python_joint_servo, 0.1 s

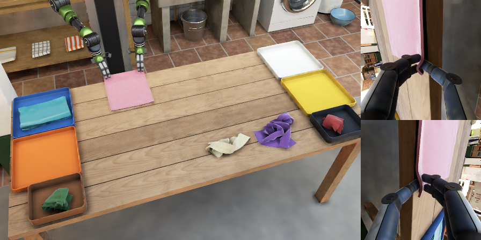R joints -25 -25 102 -2 -65 11, 394 -100 29, 76 20 -61, 59 16 79, 1, tips 0 -8 147, 12 9 147, -12 11 148. L joints -21 -25 103 -2 -66 6, 395 116 30, 76 -20 -62, -60 16 -79, 0, tips 0 7 145, 12 -8 147, -12 -7 147. Torso joints 748. Base. Camera 2057 -150 1393, -64 20 -74, 31 95 0
right.servo_j([-0.436, -0.428, 1.778, -0.040, -1.140, 0.189])
right.gripper.move(0.001)
right.move_thumb(0.000, -0.008, 0.147)
right.move_index(0.012, 0.009, 0.147)
right.move_middle(-0.012, 0.011, 0.148)
left.servo_j([-0.366, -0.440, 1.793, -0.029, -1.149, 0.112])
left.gripper.move(0.000)
left.move_thumb(0.000, 0.007, 0.145)
left.move_index(0.012, -0.008, 0.147)
left.move_middle(-0.012, -0.007, 0.147)
torso.move(0.748)
base.move(0.000, 0.000, 0.000)

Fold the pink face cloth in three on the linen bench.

right.servo_j([-0.391, -0.400, 1.855, -0.029, -1.242, 0.137])
right.gripper.move(0.000)
right.move_thumb(0.000, 0.004, 0.141)
right.move_index(0.012, 0.000, 0.144)
right.move_middle(-0.012, 0.001, 0.144)
left.servo_j([-0.337, -0.410, 1.870, -0.022, -1.256, 0.079])
left.move_thumb(0.000, 0.001, 0.142)
left.move_index(0.012, -0.002, 0.145)
left.move_middle(-0.012, -0.001, 0.144)
